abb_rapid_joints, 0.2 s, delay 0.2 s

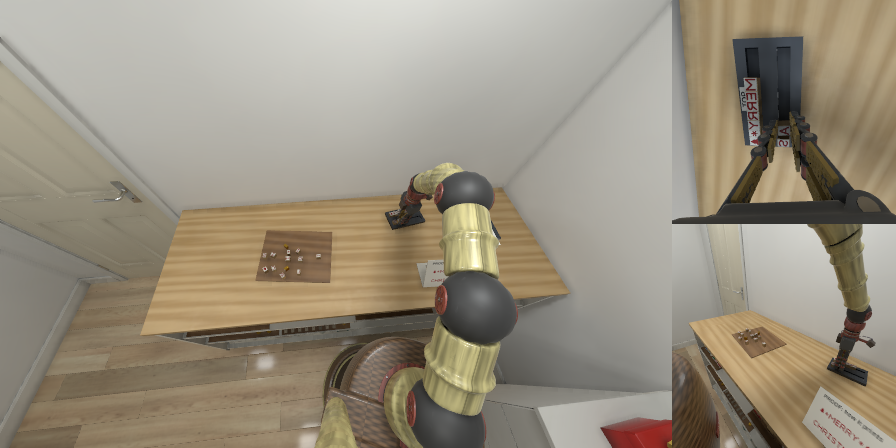R joints -4 47 29 62 4 38 -121, 752 67 897, 7 5 -100, -84 -53 -9, 19. Torso joints 355. Base. Camera 48 211 1833, 53 14 -84, 26 -96 0
MoveAbsJ [-4.3,46.7,28.8,62.4,3.9,37.6,-121.1], vmax, fine, tool0;
g_MoveTo 19.2;
Set_torso [355.0];
Set_base [0.0,0.0,0.0];

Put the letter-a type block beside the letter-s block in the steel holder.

MoveAbsJ [-4.7,46.5,29.0,62.7,3.9,37.3,-121.7], vmax, fine, tool0;
g_MoveTo 13.4;
Set_base [0.0,0.2,0.0];
